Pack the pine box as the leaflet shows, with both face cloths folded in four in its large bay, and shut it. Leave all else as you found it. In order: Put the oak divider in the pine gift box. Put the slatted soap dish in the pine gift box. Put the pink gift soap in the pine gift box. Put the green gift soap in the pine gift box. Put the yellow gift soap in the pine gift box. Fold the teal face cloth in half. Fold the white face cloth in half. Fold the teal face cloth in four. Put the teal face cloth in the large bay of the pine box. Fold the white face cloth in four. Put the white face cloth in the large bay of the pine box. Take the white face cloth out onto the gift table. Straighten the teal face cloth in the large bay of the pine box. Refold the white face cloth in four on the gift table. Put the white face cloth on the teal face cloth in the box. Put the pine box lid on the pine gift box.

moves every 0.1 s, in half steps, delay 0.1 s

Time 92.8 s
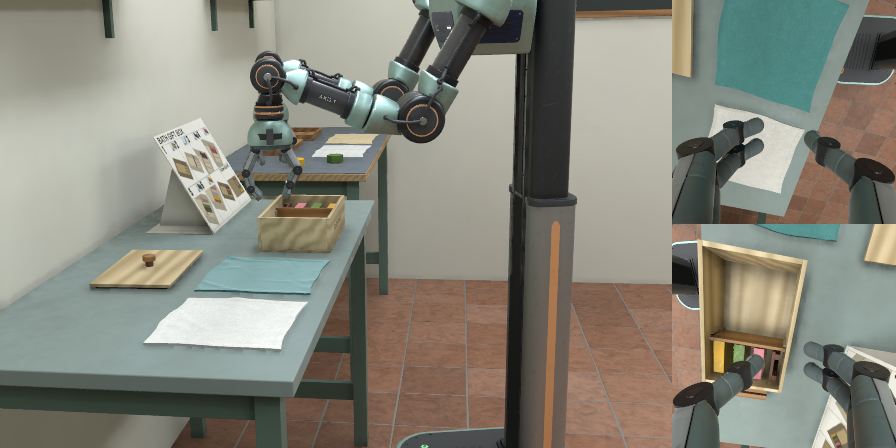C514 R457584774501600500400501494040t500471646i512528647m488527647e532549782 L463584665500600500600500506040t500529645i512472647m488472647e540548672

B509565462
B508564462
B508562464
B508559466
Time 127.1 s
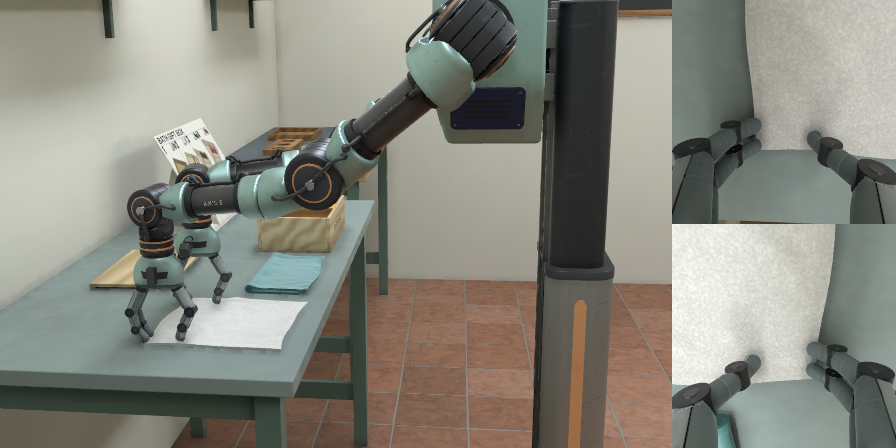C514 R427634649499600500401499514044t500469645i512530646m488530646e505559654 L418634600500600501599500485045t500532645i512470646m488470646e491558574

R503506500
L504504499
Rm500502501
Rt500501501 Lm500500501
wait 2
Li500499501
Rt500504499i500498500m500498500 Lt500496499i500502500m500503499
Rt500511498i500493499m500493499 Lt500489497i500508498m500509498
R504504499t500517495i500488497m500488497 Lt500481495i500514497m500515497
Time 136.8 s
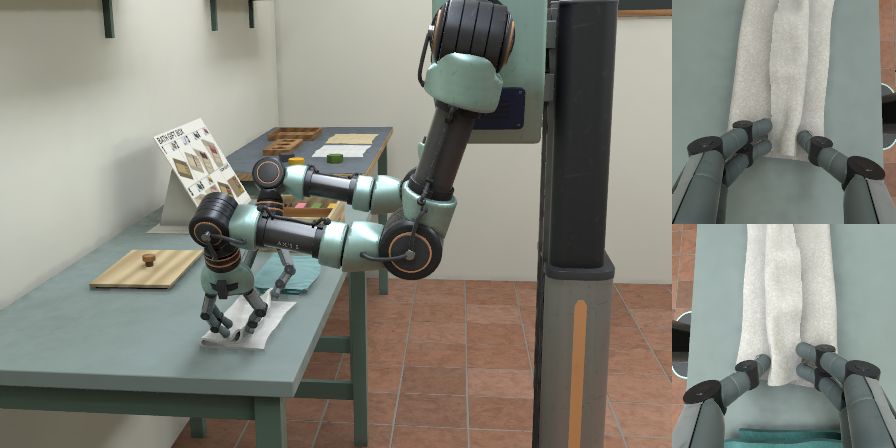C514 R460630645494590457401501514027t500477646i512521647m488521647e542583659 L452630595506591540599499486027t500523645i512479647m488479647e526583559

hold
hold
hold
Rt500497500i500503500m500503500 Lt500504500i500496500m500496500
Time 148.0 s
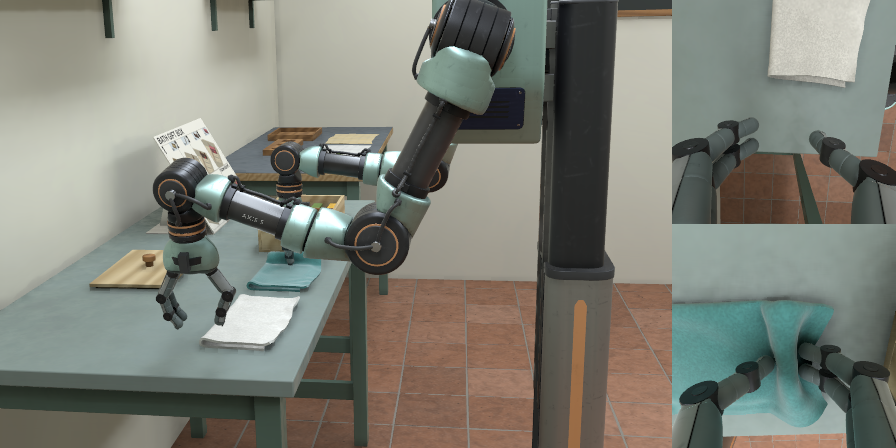C514 R470634715500600499514501599018t500485641i512520643m488520644e548577698 L439618574503598517599499486050t500534646i512467647m488467647e513579552

R504504499t500498503i500499502m500499502
Rt500497503i500501502m500501502
Rt500497502
hold
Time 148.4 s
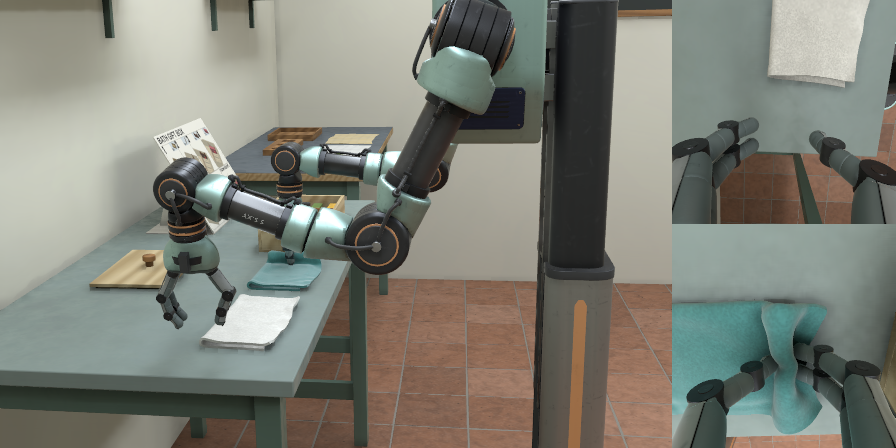C514 R470634715500600499514501599014t500485643i512516644m488516645e548577698 L439617574503598517599499486050t500534646i512467647m488467647e513579552

Rt500495501i500503501m500503501
Rt500491502i500507502m500507502
Rt500489502i500509502m500509502
Rt500490502i500510502m500510502
Rt500491502i500510502m500510502
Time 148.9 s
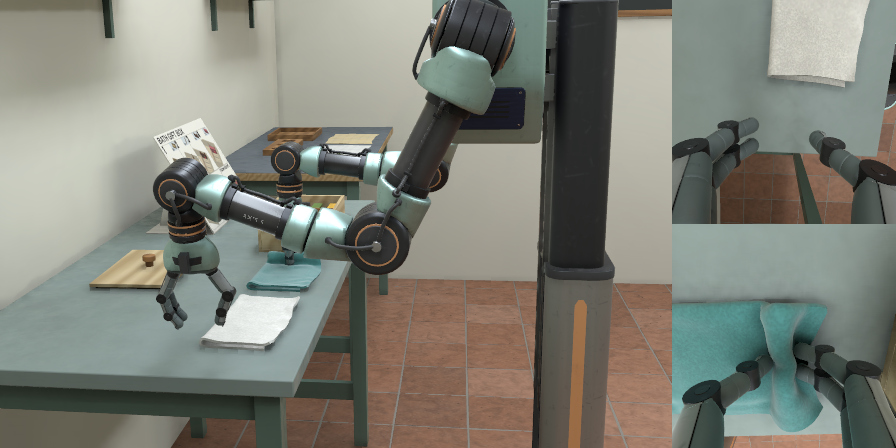C514 R470633714500600499514501599023t500479644i512519645m488518645e548577698 L439618574503598517599499486050t500534646i512467647m488467647e513579552

Rt500493501i500509502m500510502
Rt500494501i500509502m500509502
Rt500498500i500505501m500504501
R504506502t500507499i500497500m500496500
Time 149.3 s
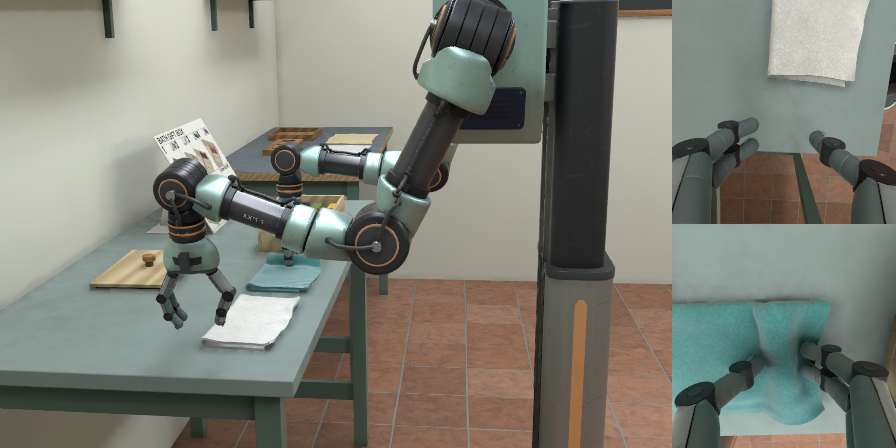C514 R470633714500600499514501599037t500472645i512525646m488525646e548577698 L439618574503598517599499486050t500534646i512467647m488467647e513579552

Rt500515496i500490498m500490498
Rt500522493i500484496m500484496
Rt500519493i500485496m500485496
Rt500512496i500489497m500489497
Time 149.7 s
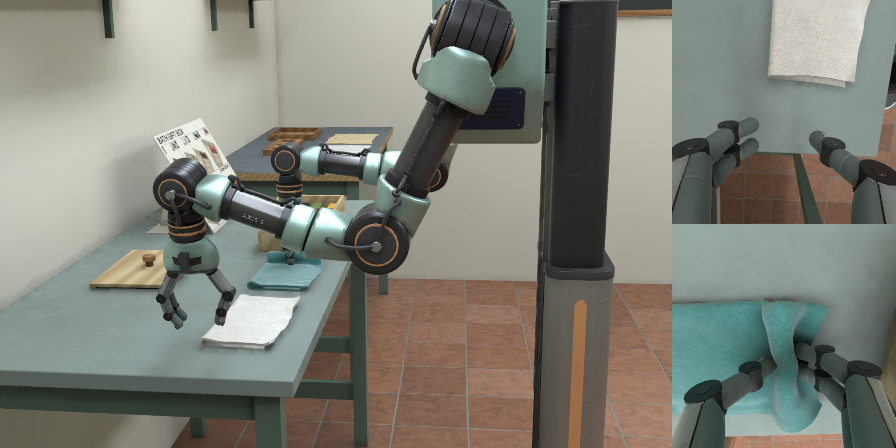C514 R470634715500600499514501599011t500487641i512515643m488515644e548577698 L439618574503598517599499486050t500534646i512467647m488467647e513579552

Rt500504500i500495500m500495500
R503502498t500501501i500498501m500498501
R503504498t500499501i500500501m500500501
R503506498t500498501i500500501m500500501
Rt500498501i500501501m500501501
Rt500498502
Rt500495503i500504502m500504502
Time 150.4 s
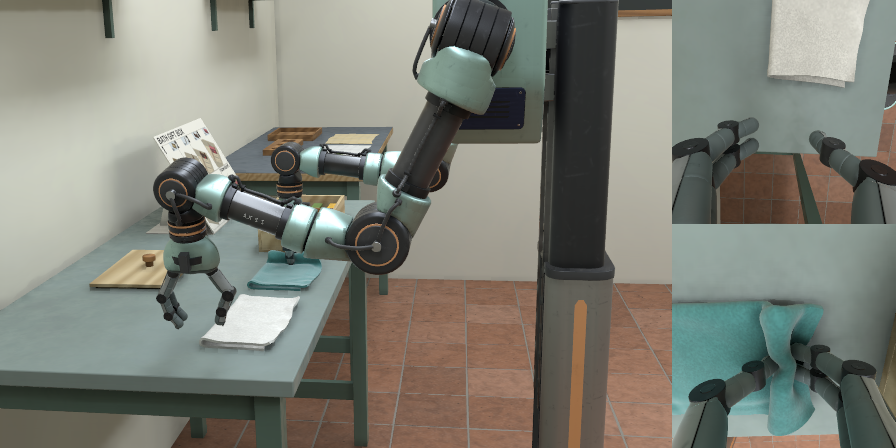C514 R470634715500600499514501599011t500486644i512514645m488514645e548577698 L439617574503598517599499486050t500534646i512467647m488467647e513579552

Rt500501501i500500501m500500501
R504506499t500507497i500495499m500495499
Rt500511496i500492498m500492498
R504506499t500512495i500491497m500491497
R504504499t500515493i500488496m500488496
Rt500515493i500488496
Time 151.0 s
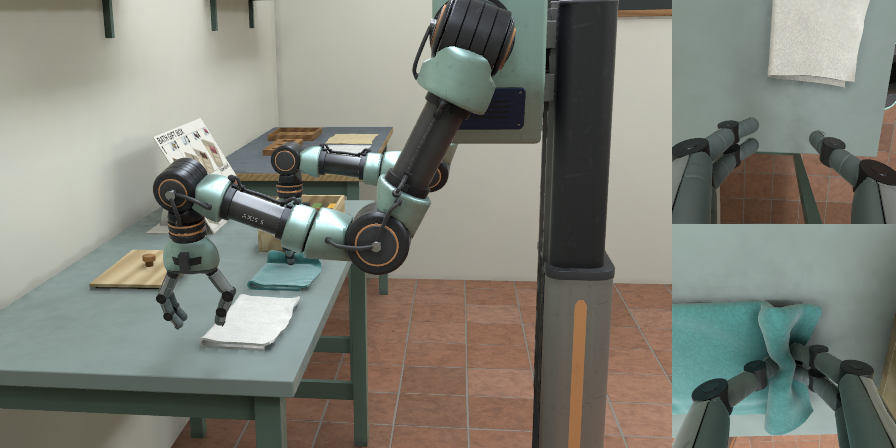C514 R470634715500600499514501599006t500489643i512512644m488511644e548577698 L439617574503598517599499486050t500534646i512467647m488467647e513579552

Rt500515493m500488496
R504506499
Rt500516493i500489496
hold
Ri500488496
Rt500516492m500488495
hold
Rm500487495
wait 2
R503498498
R502492496
R502484493
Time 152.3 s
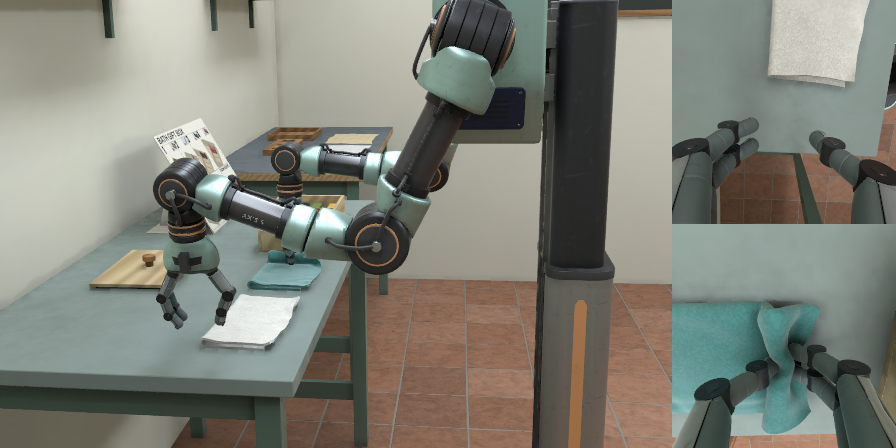C514 R470633714500600499514501599004t500489644i512511645m488510645e548577698 L439618574503598517599499486050t500534646i512467647m488467647e513579552

R503478490i500488495 L502498499
R502474489t500517492
R500474487
R498474484
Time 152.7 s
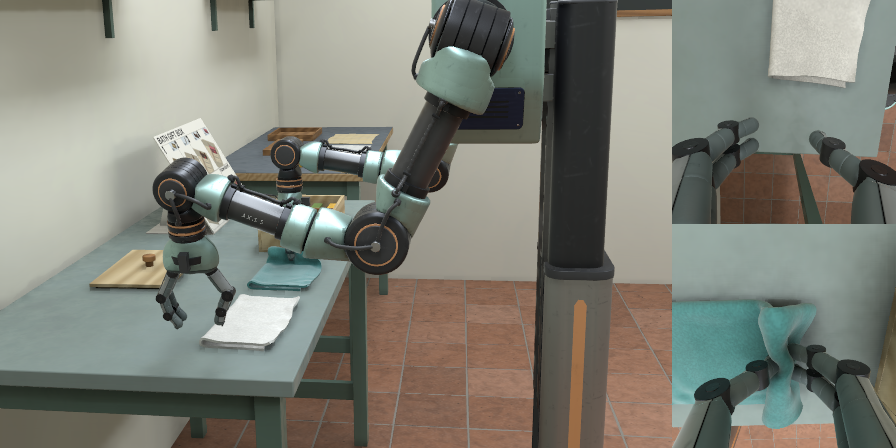C514 R470630713500600499514501599004t500489644i512510645m488510645e548577698 L439617574503598517599499486050t500534646i512467647m488467647e513579552

R499478483
R500480480i500487495m500487495
R501480479
R500482477
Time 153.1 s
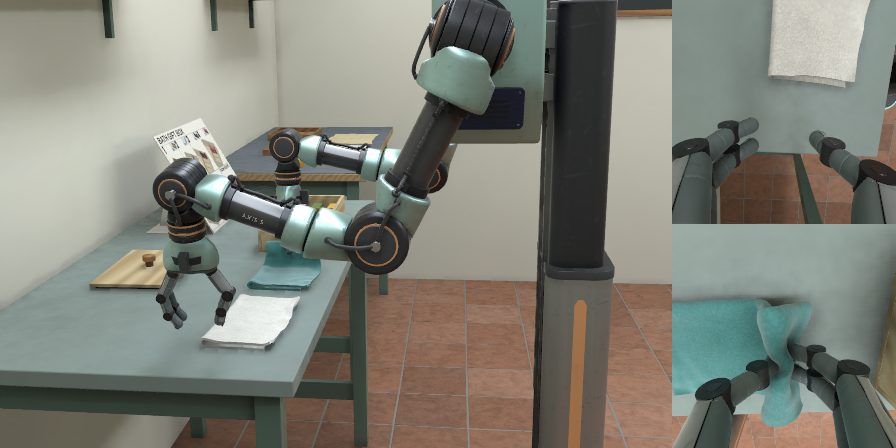C514 R470625709500600499514501599004t500489644i512510645m488510645e547578697 L439618574503598517599499486050t500534646i512467647m488467647e513579552

R499486476
R499488476
R497488477
R496490475
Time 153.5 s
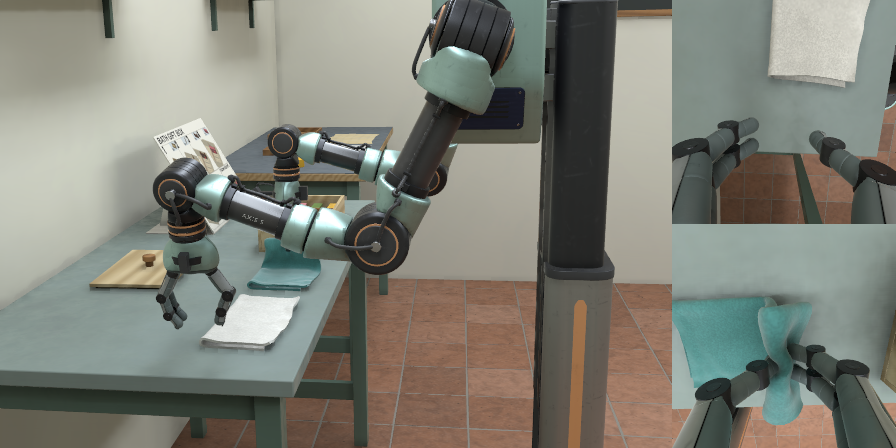C514 R469622704500600499514501599004t500489644i512510645m488510645e546579694 L439618574503598517599499486050t500534646i512467647m488467647e513579552

R498496474
R498500474
R497502472
R497504472
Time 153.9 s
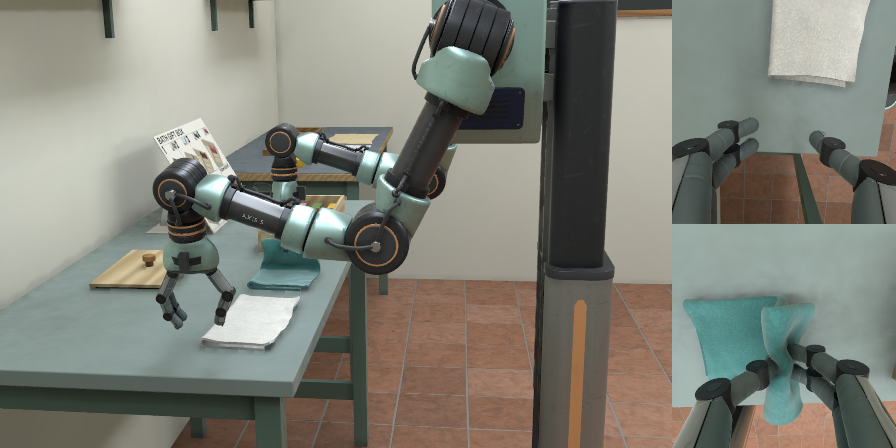C514 R468621699500600499514501599004t500489644i512510645m488510645e545580689 L439618574503598517599499486050t500534646i512467647m488467647e513579552

R496506475
R497508477
R499512478
R500518480
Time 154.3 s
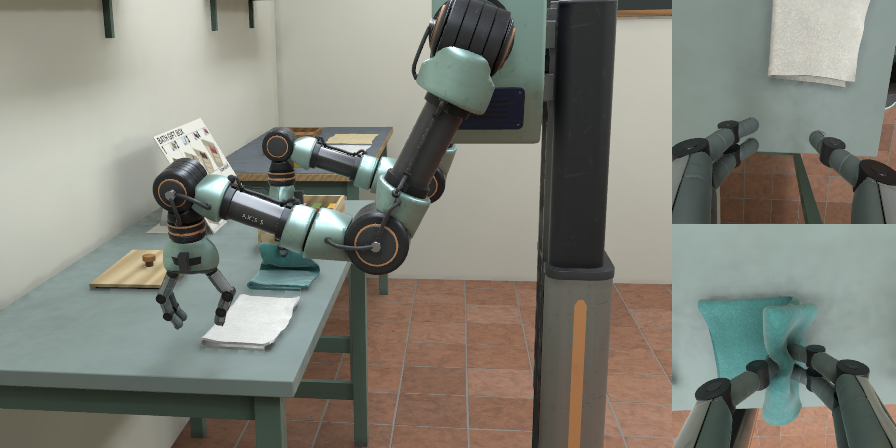C514 R467623694500600499514501599004t500489644i512510645m488510645e544582683 L439618574503598517599499486050t500534646i512467647m488467647e513579552

R501518484
R502514489
R502510493
hold
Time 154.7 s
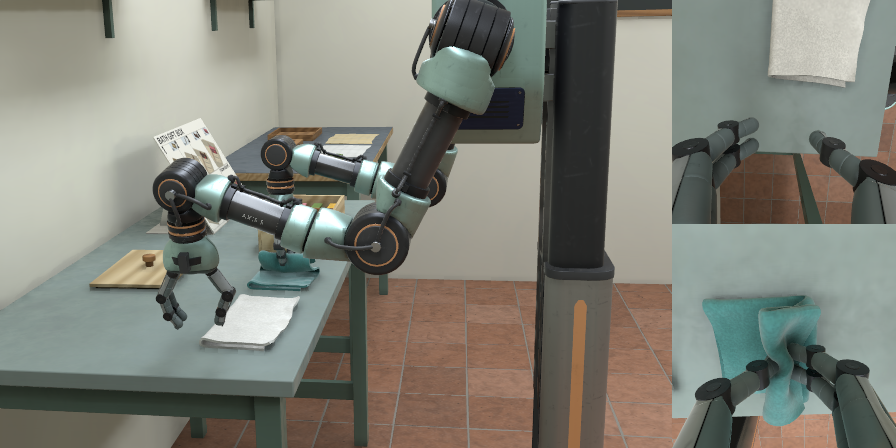C514 R467627690500600499514501599004t500489644i512510645m488510645e544583679 L439618574503598517599499486050t500534646i512467647m488467647e513579552

hold
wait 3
R503500500
hold
hold
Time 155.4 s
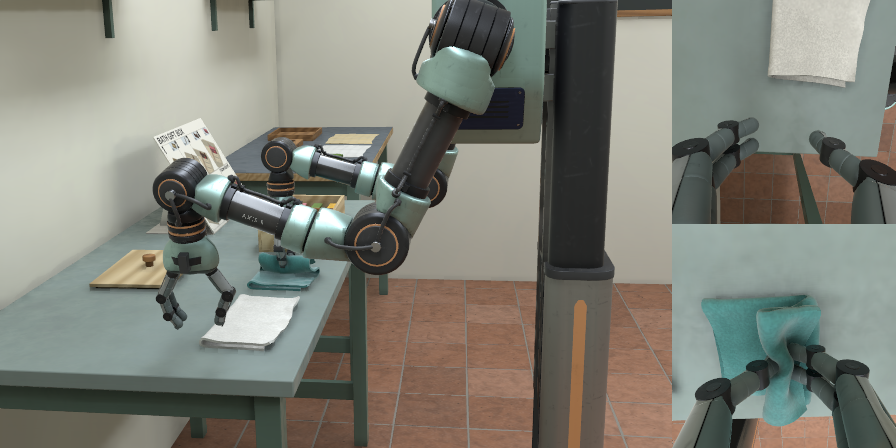C514 R467628690500600499514501599004t500489644i512510645m488510645e544583679 L439618574503598517599499486050t500534646i512467647m488467647e513579552

hold
R501498492t500516492i500489495m500488495
R499498486t500515493i500490496m500489496
R500498487t500510495i500493497m500493497
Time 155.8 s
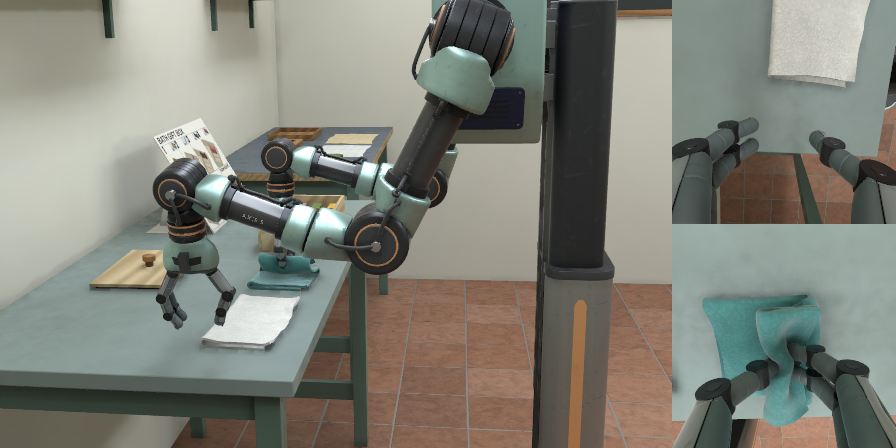C514 R467628689500600499514501599004t500489644i512510645m488510645e544583678 L439618574503598517599499486050t500534646i512467647m488467647e513579552

R501498492t500500499i500501500m500501500
R501498492t500490501i500510501m500510501
R500498487t500493501i500507501m500507501
R501498484t500485501i500515501m500515501
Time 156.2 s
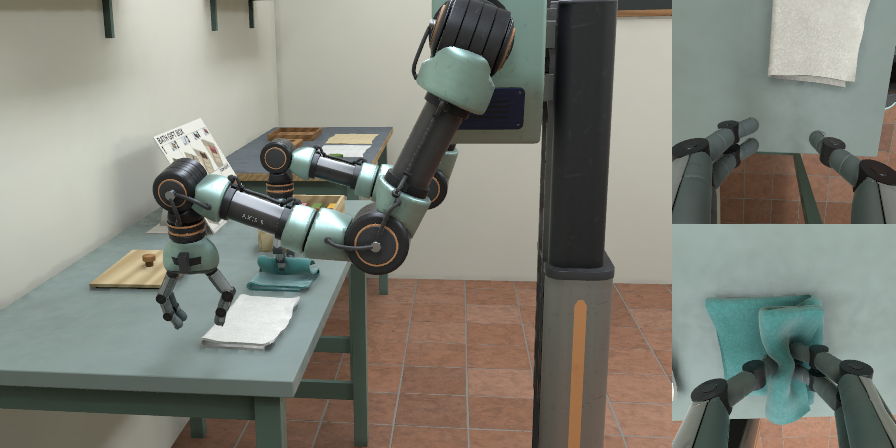C514 R467628687500600499514501599014t500484645i512515646m488515646e544583676 L439618574503598517599499486050t500534646i512467647m488467647e513579552

R501498484t500494501i500507501m500506501
R499498488t500489500i500512500m500511500
R501500494t500497500i500504500m500504500
Rt500490500i500510500m500511500
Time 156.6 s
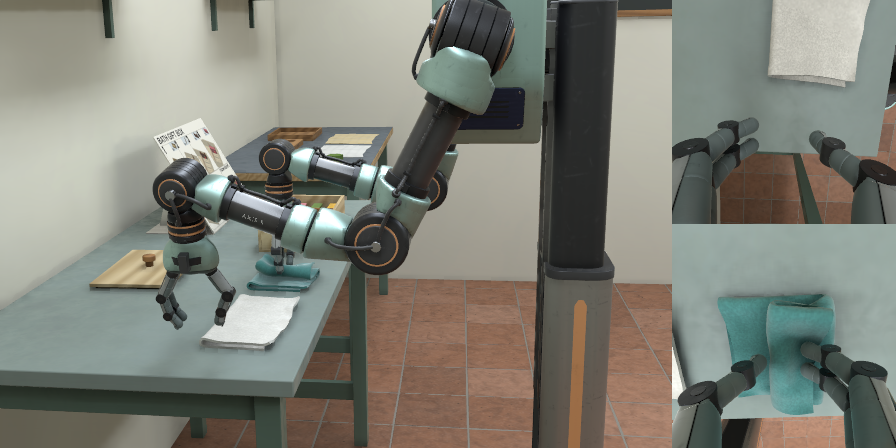C514 R466628684500600499514501599036t500473646i512526646m488526647e544583674 L439618574503598517599499486050t500534646i512467647m488467647e513579552

Rt500491500i500509500m500509500
Ri500510500m500509500
Ri500507500m500507500
Ri500505500
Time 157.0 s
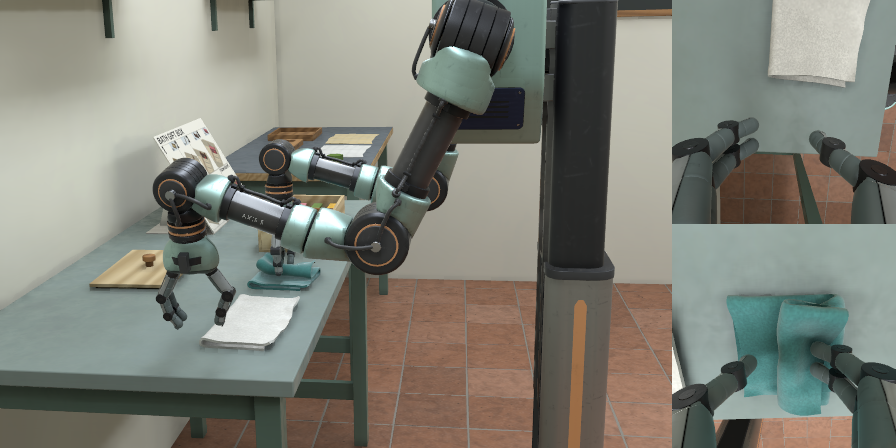C514 R466628684500600499514501599054t500464646i512535646m488535647e544583673 L439618574503598517599499486050t500534646i512467647m488467647e513579552

Rt500496500i500507500m500505500
Rt500495500i500508500m500505500
Ri500508500
Rm500502500
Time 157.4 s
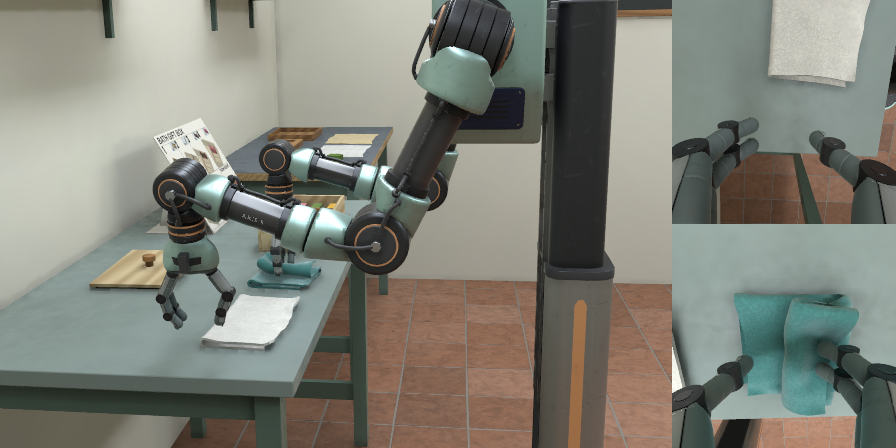C514 R466628684500600499514501599065t500460646i512542646m488540647e544583673 L439618574503598517599499486050t500534646i512467647m488467647e513579552

hold
Ri500501500
Ri500500501
Ri500499501
Ri500498501
Ri500498500
R501494502i500498500
R501492504i500497500
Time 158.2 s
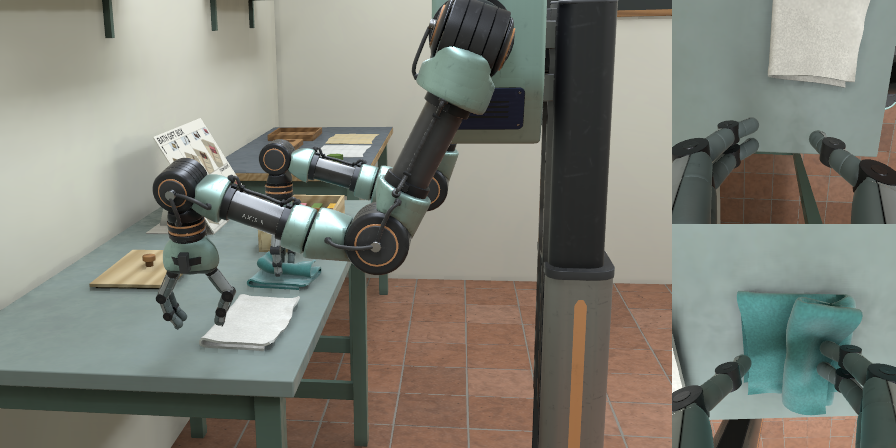C514 R466628684500600499514501599067t500458646i512544647m488541647e544583673 L439618574503598517599499486050t500534646i512467647m488467647e513579552

R501492512
R503492518
R506496521
R505500519
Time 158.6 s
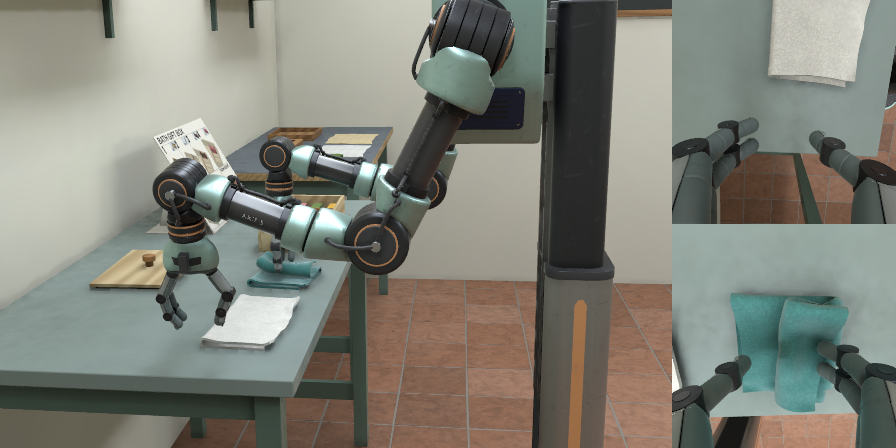C514 R466626687500600499514501599066t500458646i512541647m488541647e543583676 L439618574503598517599499486050t500534646i512467647m488467647e513579552

R505502516
R503500510
hold
hold
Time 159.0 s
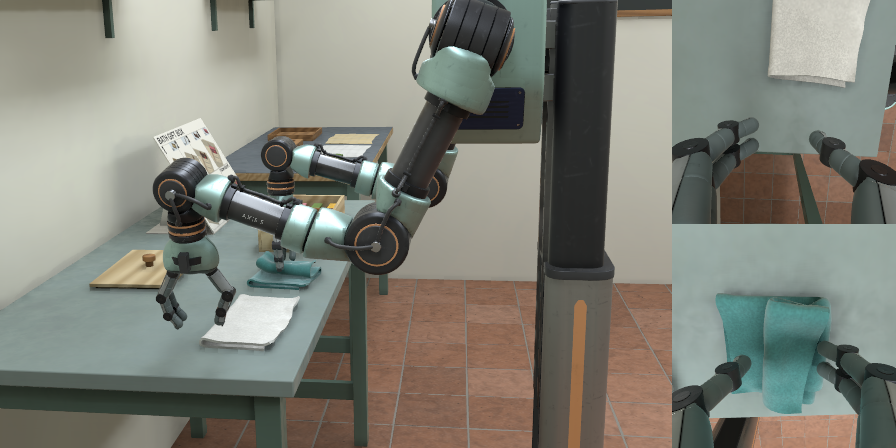C514 R467627690500600499514501599066t500458646i512541647m488541647e544583679 L439618574503598517599499486050t500534646i512467647m488467647e513579552

hold
R501500494
R500502490
R501502484498500501500
R500500480496500501500
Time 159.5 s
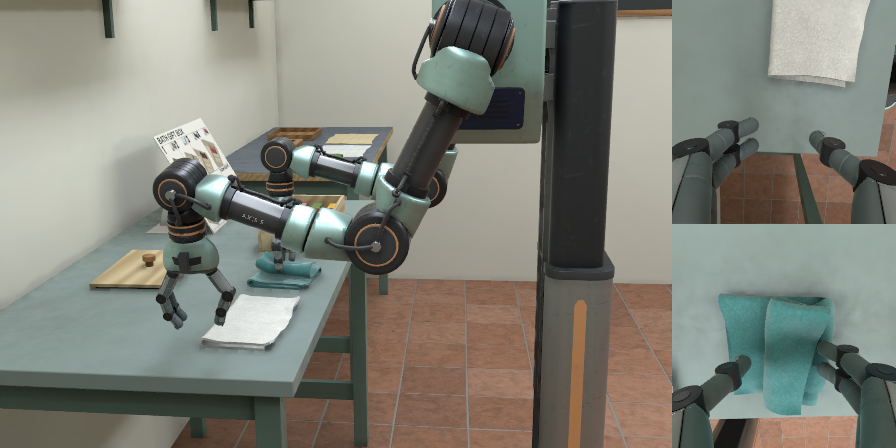C514 R466627689500600499514501599066t500458646i512541647m488541647e544583678 L439618574503598517599499486050t500534646i512467647m488467647e513579552

R500498480494500502500
R500496480494500502500
R500496480493500500500
R500496480493500500500
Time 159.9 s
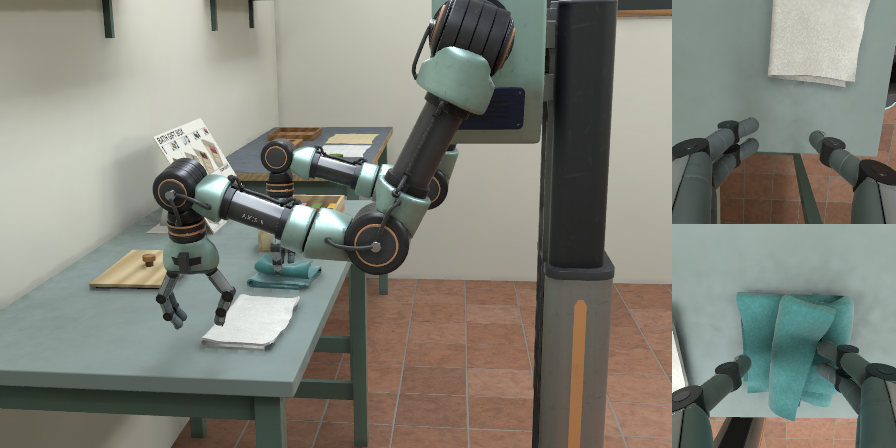C514 R466627684499600495514506599066t500458646i512541647m488541647e544583676 L439618574503598517599499486050t500534646i512467647m488467647e513579552

R500496480
R499496478496500501500
R499496478493500500500
R498496481493500500500
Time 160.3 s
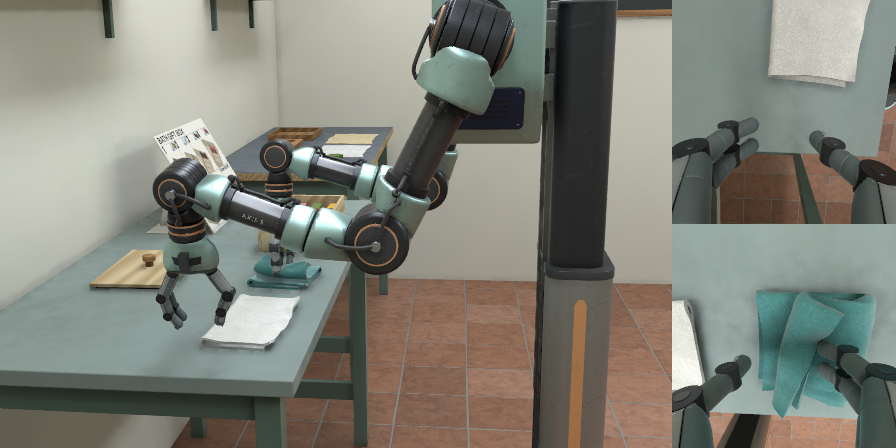C514 R466627680499600490514510599066t500458646i512541647m488541647e544583674 L439618574503598517599499486050t500534646i512467647m488467647e513579552

R498498481494500502500
R498498481496500501500
R498496481496500501500
R498496481494500502500
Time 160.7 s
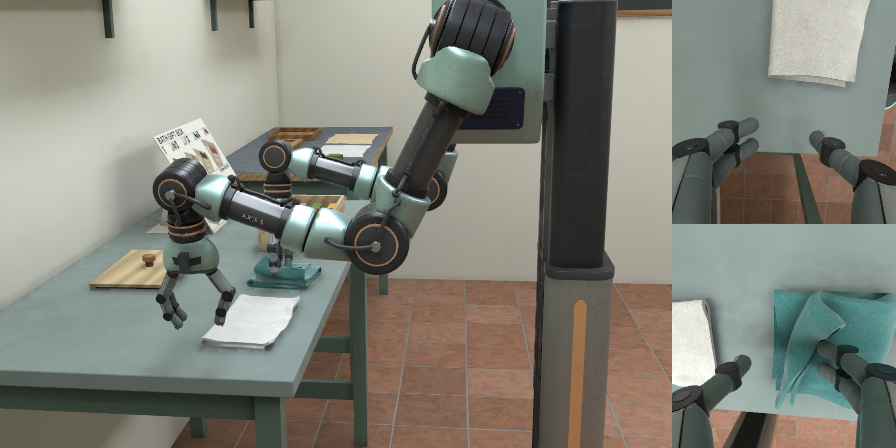C514 R465627676499599486514514598066t500458646i512541647m488541647e543583673 L439618574503598517599499486050t500534646i512467647m488467647e513579552

R498496481494500502500
R499496483496500501500
R501496484496500501500
R502498489
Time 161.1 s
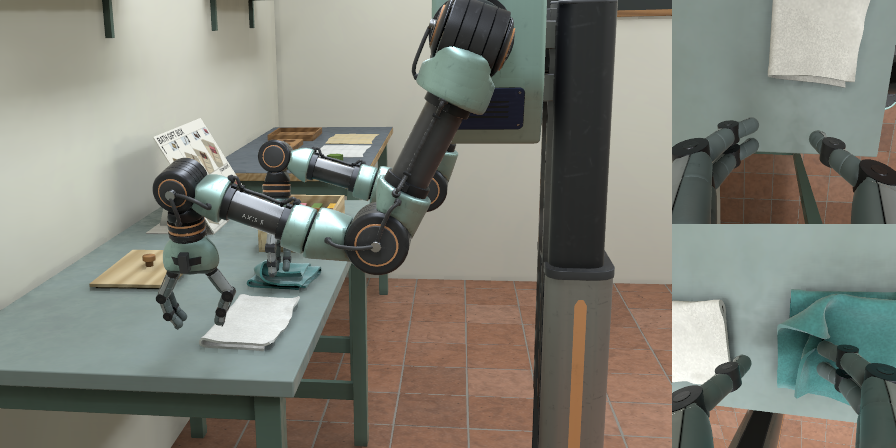C514 R464626672498598482514518597066t500458646i512541647m488541647e543583671 L439618574503598517599499486050t500534646i512467647m488467647e513579552

R502498493
hold
hold
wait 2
R500498497497500500500
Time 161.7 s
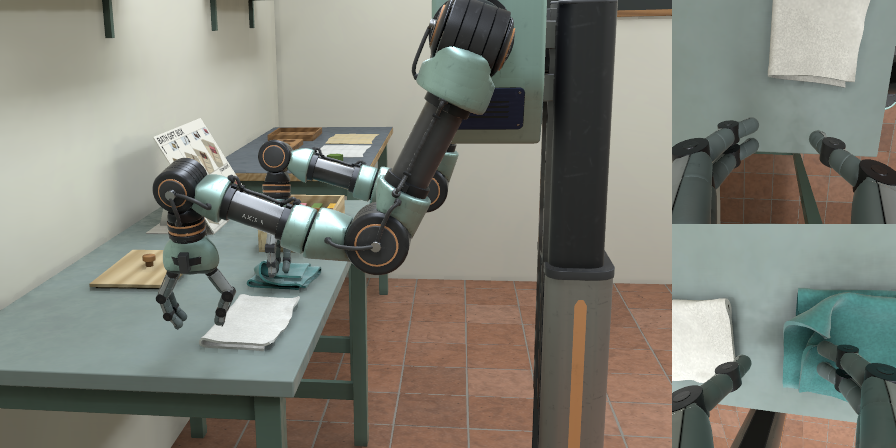C514 R464626671498598481514519597066t500458646i512541647m488541647e543584670 L439618574503598517599499486050t500534646i512467647m488467647e513579552

R500498493
R499498486496500501500
R498496481496500501500
R498496481496500501500
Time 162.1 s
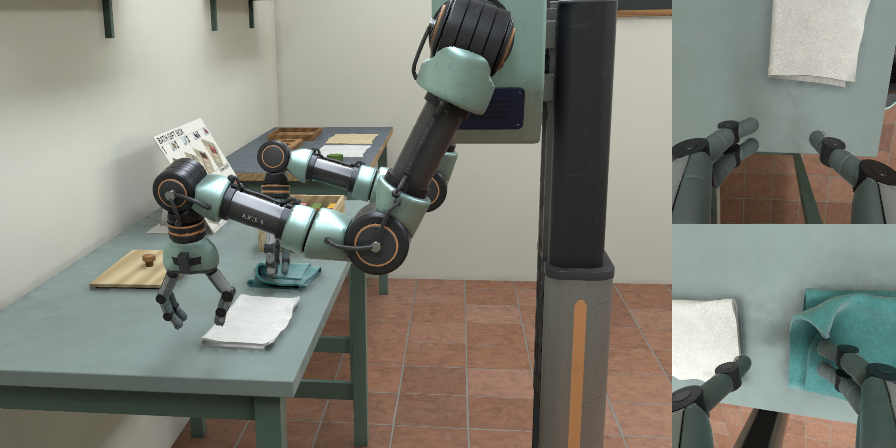C514 R464626668498598479514522597066t500458646i512541647m488541647e543583670 L439618574503598517599499486050t500534646i512467647m488467647e513579552

R497498482494500502500
R497498482494500502500
R498498481496500501500
R498496481496500501500
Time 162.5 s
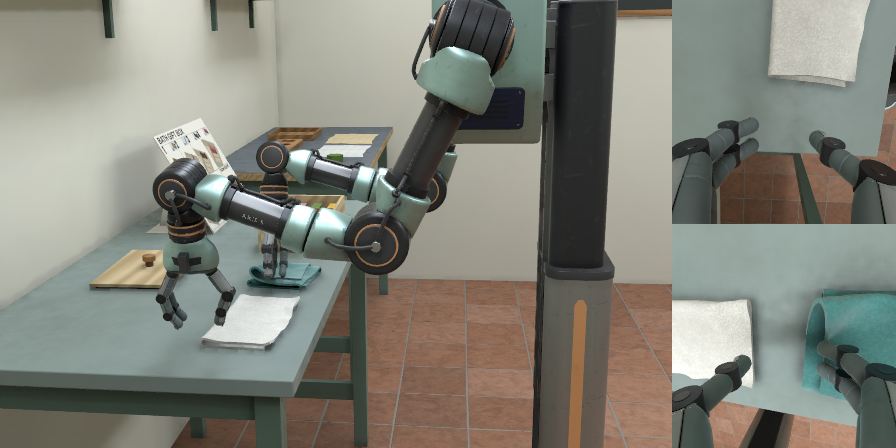C514 R463626664497597475514525596066t500458646i512541647m488541647e542583668 L439618574503598517599499486050t500534646i512467647m488467647e513579552

R497496482493500500500
R499496486
R501498492
R502498496498500501500
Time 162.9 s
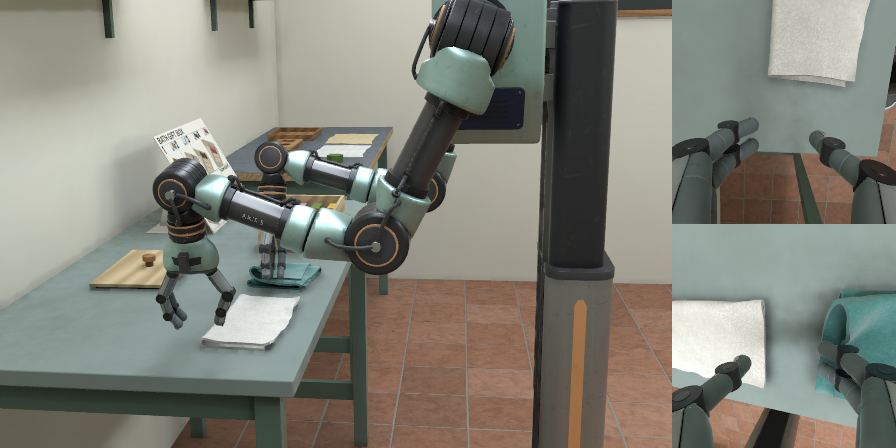C514 R462625661497596472514529595066t500458646i512541647m488541647e542583666 L439618574503598517599499486050t500534646i512467647m488467647e513579552

hold
hold
R502490503503500500500
R506484508506500498500
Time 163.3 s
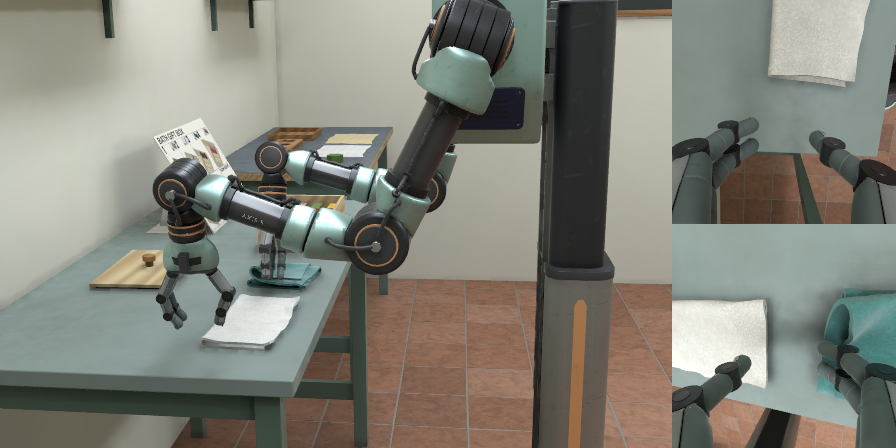C514 R462625661496596471514529595066t500458646i512541647m488541647e542583666 L439618574503598517599499486050t500534646i512467647m488467647e513579552

R509482516509500498500
R511486524512500499500t500501500m500499500
R511492532513500497500
R509498536513500497500
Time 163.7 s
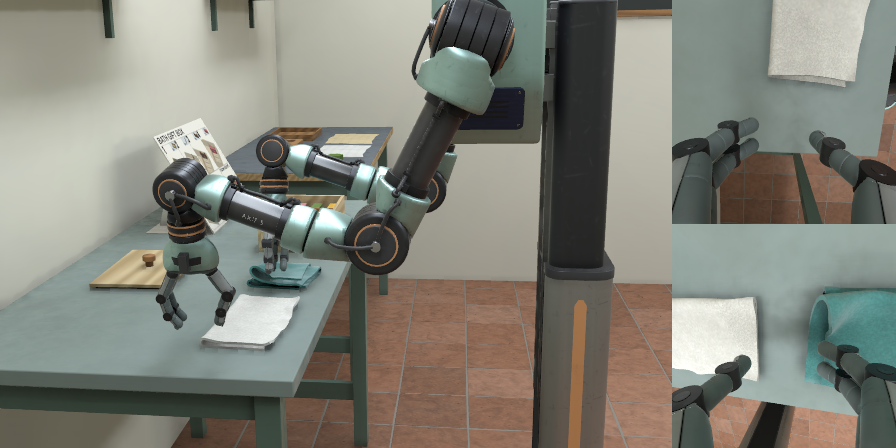C514 R464622665497598478514522597066t500458646i512541647m488541647e542583666 L439618574503598517599499486050t500534646i512467647m488467647e513579552

R508500537512500499500t500504500i500497500m500497500
R508500534512500499500t500501500i500500499m500499500
R508500534512500499500t500504500i500497500m500497500
R508500534512500499500t500499500i500499500m500499500
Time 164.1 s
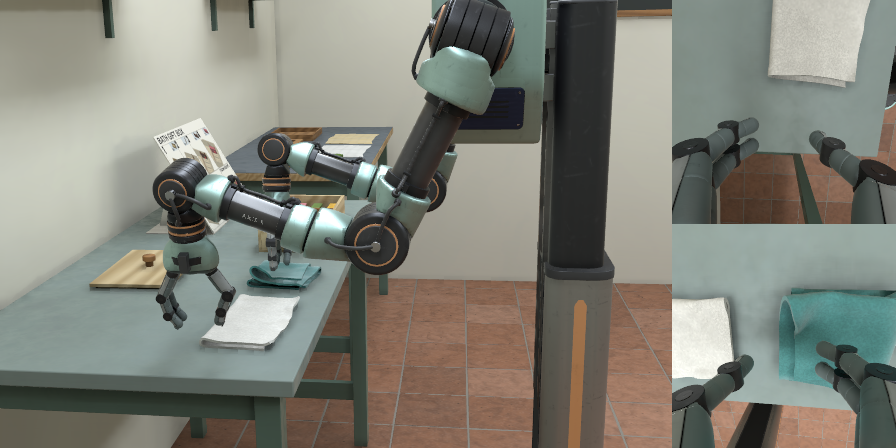C514 R465622673499599487514513598062t500461646i512540647m488539647e542583669 L439618574503598517599499486050t500534646i512467647m488467647e513579552

R508502534512500499500i500499500
R509506531512500499500t500499500i500499500
R507512530509500498500
R506516528509500498500
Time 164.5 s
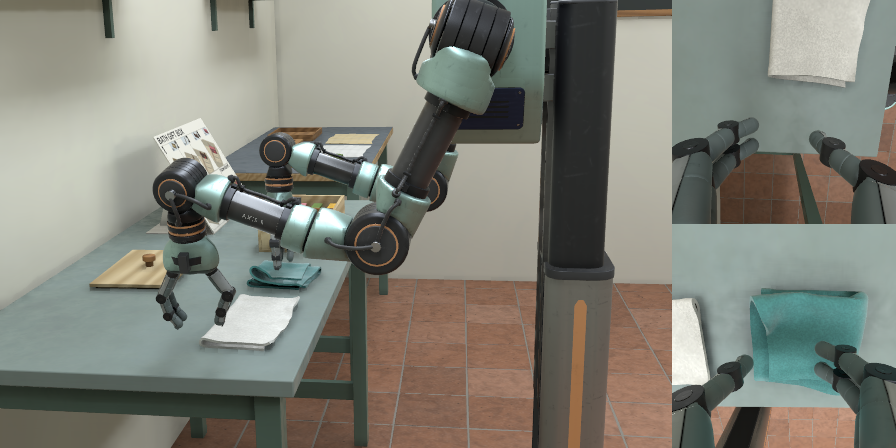C514 R466624680500600495514505599061t500460646i512539647m488538647e543583672 L439618574503598517599499486050t500534646i512467647m488467647e513579552

R506514521507500500500
R504510512506500501500
R502504506
hold
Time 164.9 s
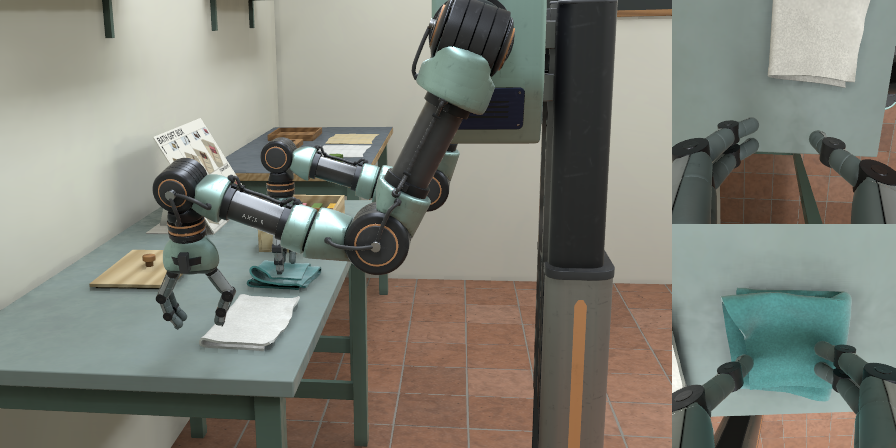C514 R467627685500600500514500599061t500460646i512538647m488538647e544584673 L439618574503598517599499486050t500534646i512467647m488467647e513579552

hold
R502504499
R502514499
R503520500
R503514500
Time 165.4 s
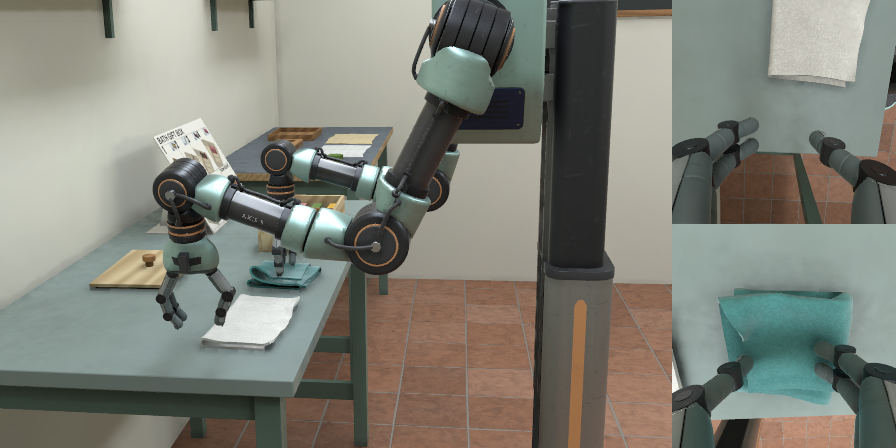C514 R467629685500600500514500599061t500460646i512538647m488538647e545584673 L439618574503598517599499486050t500534646i512467647m488467647e513579552

R502508499
R502508499
R502508499
R503506500
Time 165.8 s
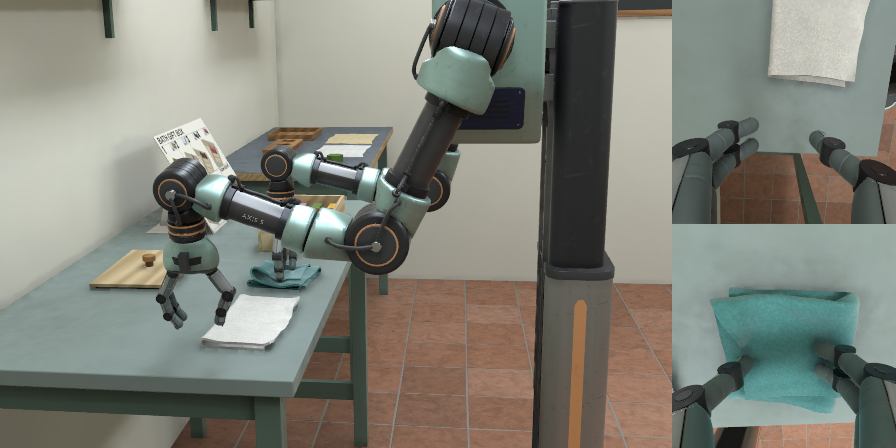C514 R467631685500600500514500599061t500461646i512538647m488538647e545584673 L439618574503598517599499486050t500534646i512467647m488467647e513579552

hold
R502506499
hold
hold
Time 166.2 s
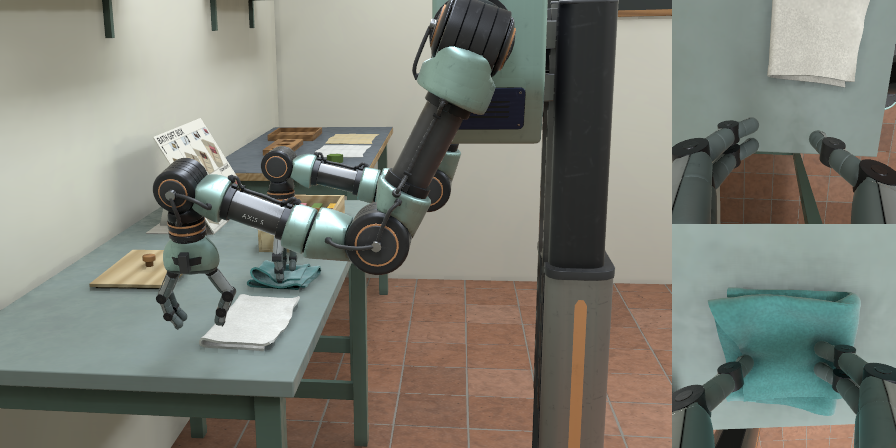C514 R467632685500600500514500599060t500461646i512538647m488538646e545584673 L439618574503598517599499486050t500534646i512467647m488467647e513579552

R502506499
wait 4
R504506499
hold
R502508499
hold
Rm500500501
hold
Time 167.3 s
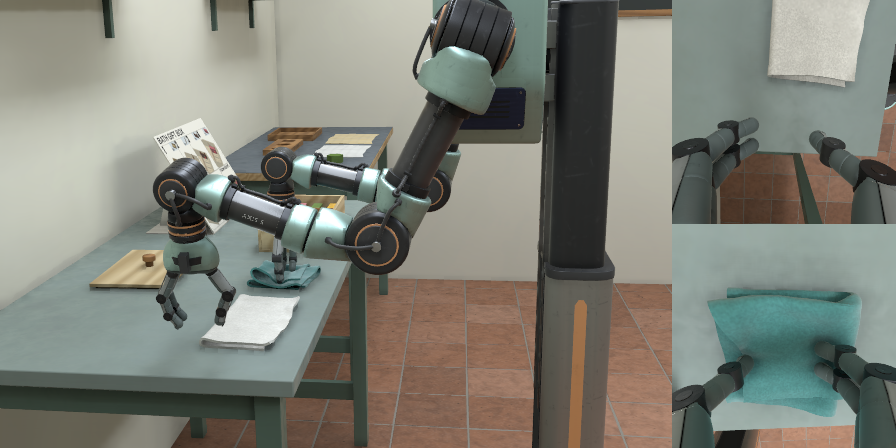C514 R467632685500600501514499599060t500461645i512538647m488538646e545584673 L439617574503598517599499486050t500534646i512467647m488467647e513579552

Rt500504500i500497500m500497500
Rt500513498i500490499m500490499
R503506500t500521495i500484497m500484497
Rt500520495i500483497m500483497
Rt500516496i500485497m500485497
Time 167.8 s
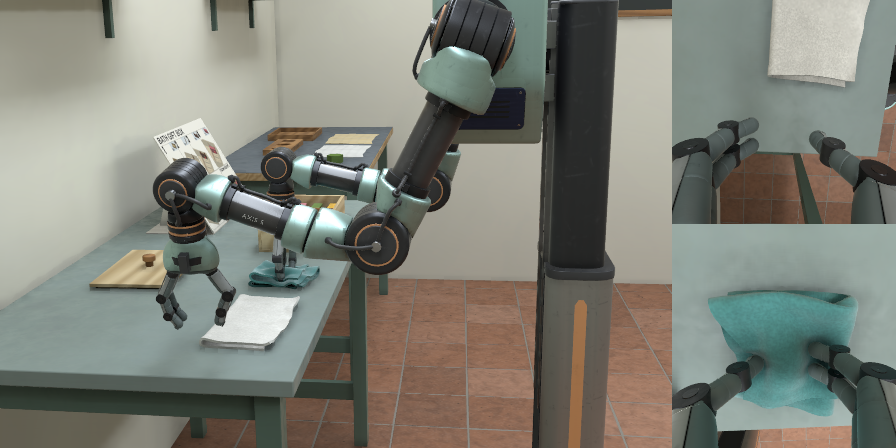C514 R467632685500600501514499599037t500475643i512529645m488529645e545584673 L439618574503598517599499486050t500534646i512467647m488467647e513579552

R503506498t500506500i500492500m500492500
Rt500501502i500496501m500497501
Rt500499502i500499502m500499502
R503506498t500498502
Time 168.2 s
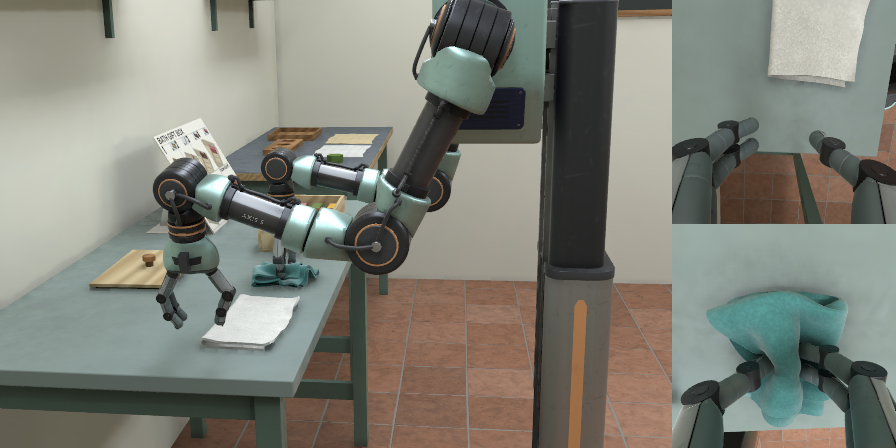C514 R467632685500600501514499599023t500482643i512521645m488521644e545584673 L439617574503598517599499486050t500534646i512467647m488467647e513579552

R503508498
Rt500498501i500500501m500500501
Rt500495501i500503501m500503501
Rt500491501i500506501m500507501
Rt500490502i500507501m500508501
Rt500491501i500508501m500508501
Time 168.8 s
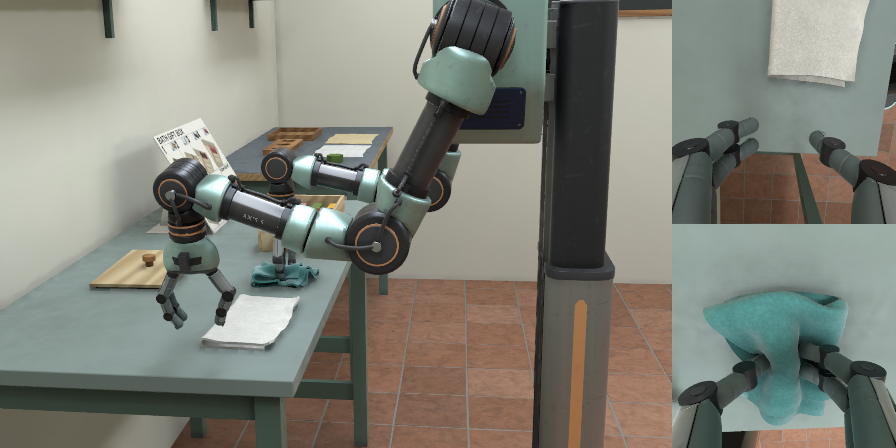C514 R467632685500600500514500599030t500476644i512523646m488523645e545584673 L439618574503598517599499486050t500534646i512467647m488467647e513579552

Rt500493502i500508502m500508502
R504506502t500494501i500508501m500508502
Rt500495501m500508502
R504508502t500502500i500500501m500500501
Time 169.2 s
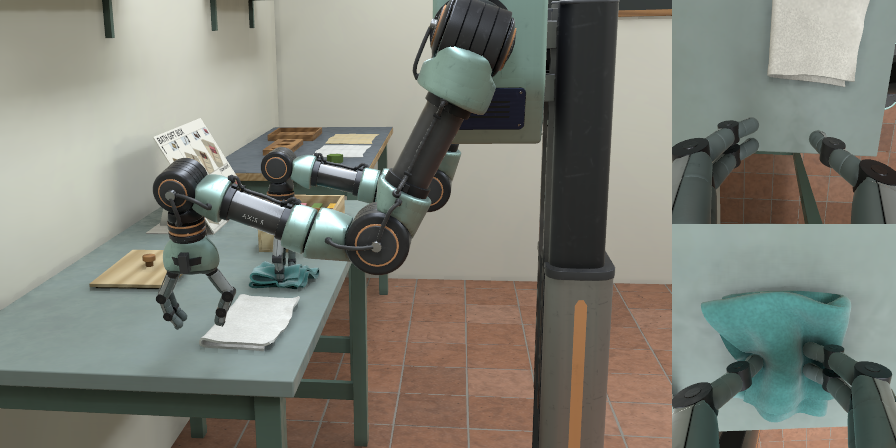C514 R467632684500600500514500599041t500470645i512528646m488527646e545584673 L439618574503598517599499486050t500534646i512467647m488467647e513579552

Rt500511498i500492499m500493499
Rt500519495i500486497m500487497
Rt500521493i500484496m500484496
Rt500517494i500485496m500485496
